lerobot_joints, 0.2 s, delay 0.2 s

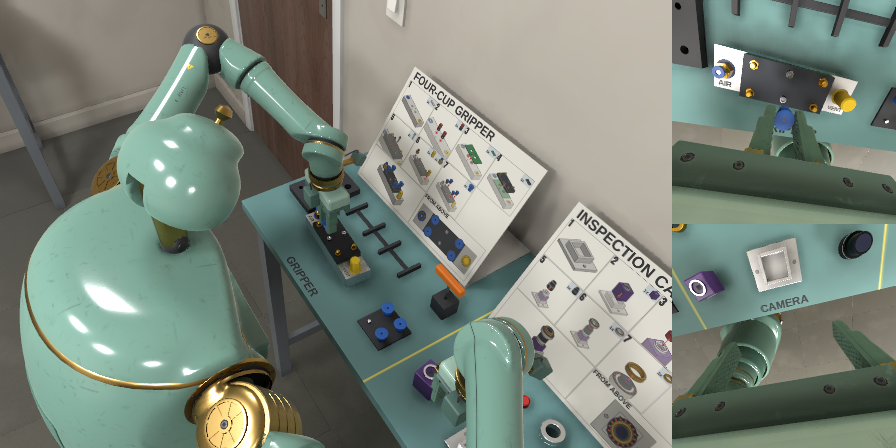R joints 132 78 -105 130 145 -120 93, 375 -333 996, -1 0 -100, 0 -100 0, 110. L joints 130 41 -128 120 -101 76 -135, 446 193 902, 1 -1 -100, -5 -100 1, 22. Torso joints 246. Base. Camera 30 -563 1828, 34 59 -73, 87 -50 0
{"right_j1.pos": 131.5, "right_j2.pos": 77.7, "right_j3.pos": -105.3, "right_j4.pos": 129.6, "right_j5.pos": 145.0, "right_j6.pos": -119.7, "right_j7.pos": 92.6, "right_grip.pos": 100, "left_j1.pos": 130.3, "left_j2.pos": 41.2, "left_j3.pos": -127.5, "left_j4.pos": 119.5, "left_j5.pos": -100.8, "left_j6.pos": 75.7, "left_j7.pos": -134.7, "left_grip.pos": 20, "t1.pos": 246.4, "forward.pos": 0.0, "left.pos": 0.0, "turn_left.pos": 0.0}

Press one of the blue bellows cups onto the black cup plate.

{"right_j1.pos": 131.5, "right_j2.pos": 77.7, "right_j3.pos": -105.3, "right_j4.pos": 129.6, "right_j5.pos": 145.0, "right_j6.pos": -119.7, "right_j7.pos": 92.6, "right_grip.pos": 100, "left_j1.pos": 129.6, "left_j2.pos": 49.5, "left_j3.pos": -128.5, "left_j4.pos": 118.7, "left_j5.pos": -104.3, "left_j6.pos": 79.4, "left_j7.pos": -144.2, "left_grip.pos": 18, "t1.pos": 246.5, "forward.pos": 0.0, "left.pos": 0.0, "turn_left.pos": 0.0}
